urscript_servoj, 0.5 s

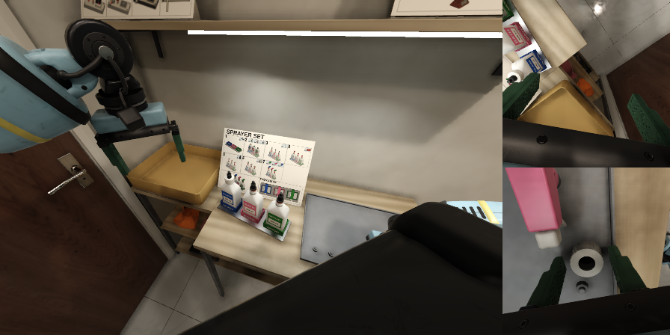R joints 60 101 -102 127 59 -46 -18, 164 -473 32, 0 0 -100, -83 56 0, 53. L joints 108 16 -72 84 -84 111 -110, 467 61 404, 0 0 -100, 0 100 0, 110. Torso joints 505. Base. Camera 109 -32 639, 71 -28 -65, -37 -93 0
servoj([1.0451, 1.7655, -1.7775, 2.2250, 1.0229, -0.7964, -0.3066]) # right
rq_move(131) # right
servoj([1.8915, 0.2875, -1.2546, 1.4622, -1.4741, 1.9320, -1.9274]) # left
rq_move(0) # left
set_torso([0.505])
set_base([0.000, 0.000, 0.0000])

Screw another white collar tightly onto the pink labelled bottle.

servoj([1.0360, 1.7399, -1.7862, 2.2039, 1.0016, -0.7899, -0.2871]) # right
rq_move(224) # right
servoj([1.8921, 0.2846, -1.2554, 1.4578, -1.4749, 1.9322, -1.9288]) # left
